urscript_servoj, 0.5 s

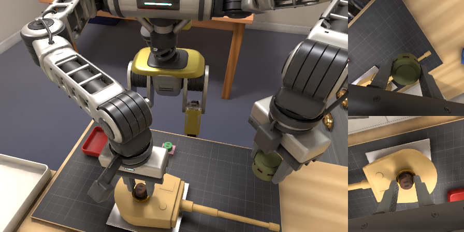R joints 90 -2 -89 50 -91 90 -122, 542 23 105, 0 0 -100, -11 -99 -1, 31. L joints 123 40 -127 82 116 -80 154, 508 264 181, 0 1 -100, 85 53 0, 48. Torso joints 409. Base. Camera 765 119 555, -69 -8 -72, -11 99 0
servoj([1.5634, -0.0357, -1.5494, 0.8679, -1.5911, 1.5761, -2.1241]) # right
rq_move(184) # right
servoj([2.1396, 0.6906, -2.2151, 1.4392, 2.0302, -1.4003, 2.6930]) # left
rq_move(143) # left
set_torso([0.409])
set_base([0.000, 0.000, 0.0000])

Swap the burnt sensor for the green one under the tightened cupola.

servoj([1.5571, -0.0380, -1.5519, 0.8641, -1.5940, 1.5694, -2.1252]) # right
rq_move(185) # right
rq_move(166) # left
set_base([0.000, 0.000, 0.0002])
